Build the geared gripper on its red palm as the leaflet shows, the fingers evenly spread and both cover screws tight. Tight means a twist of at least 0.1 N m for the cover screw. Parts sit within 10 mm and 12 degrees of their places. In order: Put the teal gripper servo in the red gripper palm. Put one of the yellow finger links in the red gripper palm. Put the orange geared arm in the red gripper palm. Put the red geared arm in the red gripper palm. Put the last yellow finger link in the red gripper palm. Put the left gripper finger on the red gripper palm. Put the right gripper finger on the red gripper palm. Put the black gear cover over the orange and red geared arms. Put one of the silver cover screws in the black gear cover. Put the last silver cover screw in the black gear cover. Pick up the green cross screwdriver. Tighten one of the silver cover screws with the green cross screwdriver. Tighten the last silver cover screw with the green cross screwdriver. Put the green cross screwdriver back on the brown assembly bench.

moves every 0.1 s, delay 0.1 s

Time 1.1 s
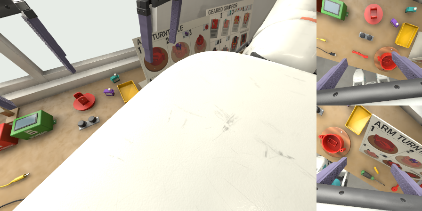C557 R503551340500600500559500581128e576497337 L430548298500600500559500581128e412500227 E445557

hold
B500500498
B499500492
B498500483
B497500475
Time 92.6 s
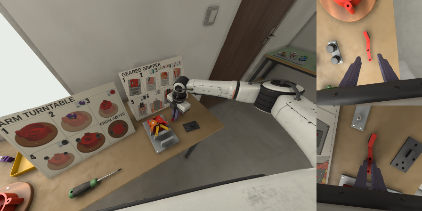C549 R526640347501600500562500421011e587554307 L309625217500600500540500408047e369526185 E490549

R495455496500506500500
R487464487500518500500
R478478478499530500500
R474491475499535500500e488497505
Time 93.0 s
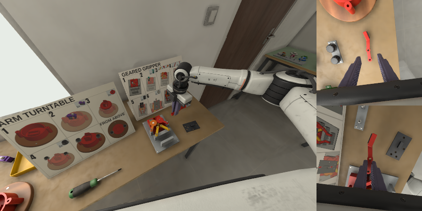C549 R523623345500600501550501414011e588547308 L309625217500600500540500408047e369526186 E490549

R473498475500537500500
R473501474500537500500
R473501474500537501500
R473500475500537501500
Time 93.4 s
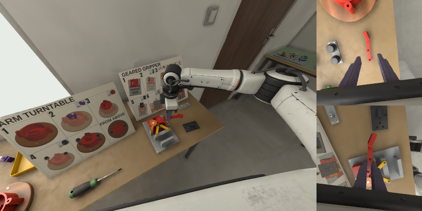C549 R511621333501600500497500400011e582547310 L309625217500600500540500408047e369526186 E490549

R474501475499536500500
R475501476499535500500
R477501478500532500500
R483505484500524500500
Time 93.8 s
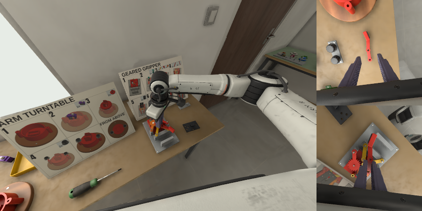C549 R499621323500600500445500417011e574550312 L309625217500600500540500408047e369526186 E490549

R490508490500515501500
R495506495500507501500
L500500500
hold
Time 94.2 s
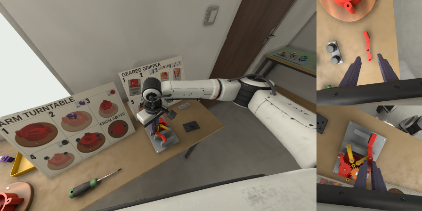C549 R494623318500600500426500433011e569553312 L309625217500600500540500408047e369526186 E490549

hold
R501503501
R501507501500499500500
R501507500
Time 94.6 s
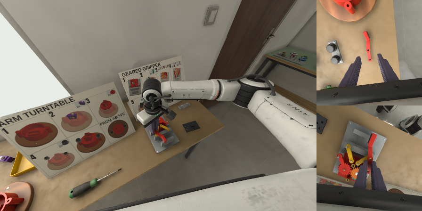C549 R494624318500600500426500433011e569554312 L309625217500600500540500408047e369526186 E490549

R500506500
hold
hold
hold
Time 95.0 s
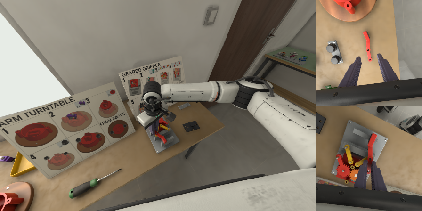C549 R494626318500600500426500433011e569555311 L309625217500600500540500408047e369526186 E490549

R500504500
R500508500
R500506500
R500503500
hold
